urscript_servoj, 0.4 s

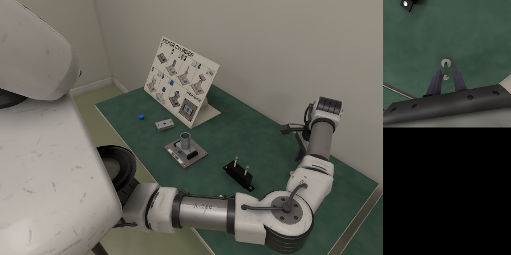R joints 52 98 -86 79 -83 95 -117, 820 -122 76, 0 0 -100, 58 82 0, 25. Torso joints 578. Base. Camera 231 -327 669, 42 62 -66, 83 -55 1
servoj([0.9084, 1.7158, -1.5054, 1.3859, -1.4422, 1.6613, -2.0358])
rq_move(196)
set_torso([0.578])
set_base([0.000, 0.000, 0.0000])

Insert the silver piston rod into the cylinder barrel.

servoj([0.9092, 1.7118, -1.5085, 1.3882, -1.4454, 1.6572, -2.0355])
rq_move(213)
